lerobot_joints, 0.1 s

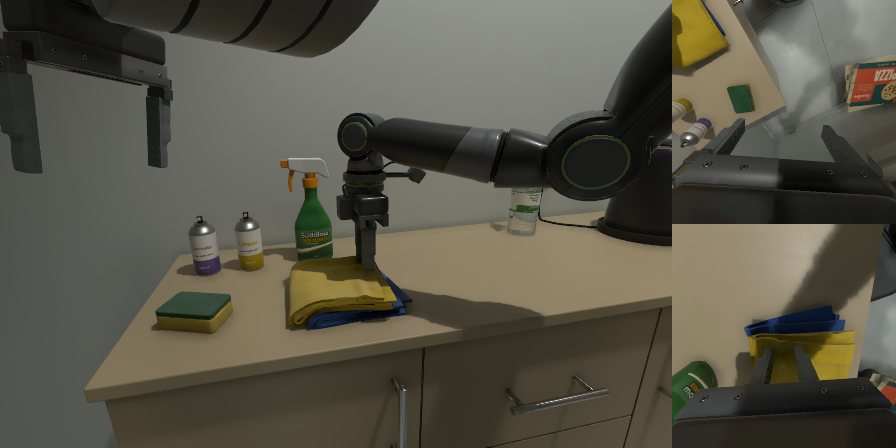R joints 29 5 72 6 -99 -39, 565 -222 60, 0 1 -100, -71 71 0, 30. L joints 58 -5 62 -5 -113 26, 668 102 266, 10 12 -99, -21 97 9, 110. Torso joints 839. Camera 299 244 286, 55 -79 -29, -83 -56 -4
{"right_j1.pos": 28.5, "right_j2.pos": 4.5, "right_j3.pos": 72.1, "right_j4.pos": 6.1, "right_j5.pos": -99.1, "right_j6.pos": -39.3, "right_grip.pos": 27, "left_j1.pos": 57.6, "left_j2.pos": -5.0, "left_j3.pos": 61.6, "left_j4.pos": -4.9, "left_j5.pos": -112.6, "left_j6.pos": 26.1, "left_grip.pos": 100, "t1.pos": 838.7}

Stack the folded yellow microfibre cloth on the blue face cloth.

{"right_j1.pos": 27.6, "right_j2.pos": 5.2, "right_j3.pos": 76.6, "right_j4.pos": 8.1, "right_j5.pos": -101.0, "right_j6.pos": -37.9, "right_grip.pos": 27, "left_j1.pos": 57.6, "left_j2.pos": -5.0, "left_j3.pos": 61.7, "left_j4.pos": -4.9, "left_j5.pos": -112.6, "left_j6.pos": 26.1, "left_grip.pos": 100, "t1.pos": 838.7}
